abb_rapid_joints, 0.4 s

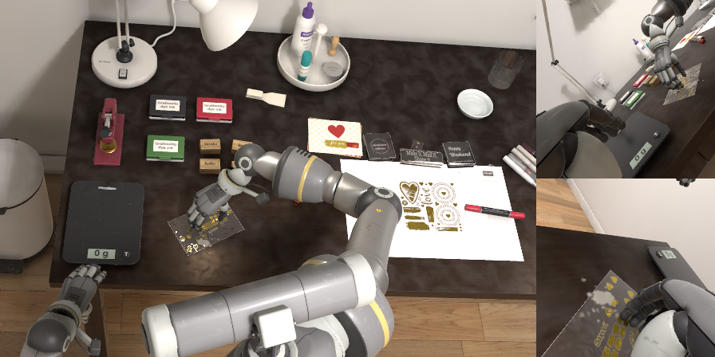R joints 56 62 -44 91 101 -62 -65, 586 -306 772, -1 1 -100, 27 96 1, 48, tips 12 10 104, 18 70 105, 3 71 105, -10 69 102, -22 68 94. L joints 69 51 -60 121 65 -38 -2, 579 41 883, 18 -33 -93, -44 82 -37, 81, tips 13 10 103, 18 -89 104, 3 -89 105, -11 -90 102, -24 -88 86. Torso joints 168. Camera -20 426 2360, 31 -48 -82, -72 -68 12
T_ROB_R: MoveAbsJ [55.8,62.5,-44.4,90.6,100.9,-62.4,-65.4], vmax, fine, tool0;
T_ROB_R: g_MoveTo 47.7;
T_ROB_R: Set_thumb [12.4,10.0,104.5];
T_ROB_R: Set_index [17.5,69.5,105.4];
T_ROB_R: Set_middle [3.5,71.1,105.2];
T_ROB_R: Set_ring [-10.4,68.9,102.2];
T_ROB_R: Set_little [-22.2,67.6,93.6];
T_ROB_L: MoveAbsJ [69.2,51.1,-60.4,120.6,65.0,-37.7,-2.2], vmax, fine, tool0;
T_ROB_L: g_MoveTo 80.6;
T_ROB_L: Set_thumb [12.6,10.3,103.3];
T_ROB_L: Set_index [17.7,-89.0,104.3];
T_ROB_L: Set_middle [3.4,-89.5,105.3];
T_ROB_L: Set_ring [-10.5,-90.1,102.1];
T_ROB_L: Set_little [-23.6,-87.9,85.7];
Set_torso [167.8];

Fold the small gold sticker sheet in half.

T_ROB_R: MoveAbsJ [55.6,62.0,-44.4,89.9,101.4,-62.5,-66.5], vmax, fine, tool0;
T_ROB_R: g_MoveTo 33.8;
T_ROB_R: Set_thumb [12.6,18.9,103.5];
T_ROB_R: Set_index [17.5,65.0,105.4];
T_ROB_R: Set_middle [3.5,65.5,105.2];
T_ROB_R: Set_ring [-10.4,61.3,102.2];
T_ROB_R: Set_little [-22.8,63.1,91.6];
T_ROB_L: MoveAbsJ [69.3,51.1,-60.3,120.6,65.0,-37.8,-2.1], vmax, fine, tool0;
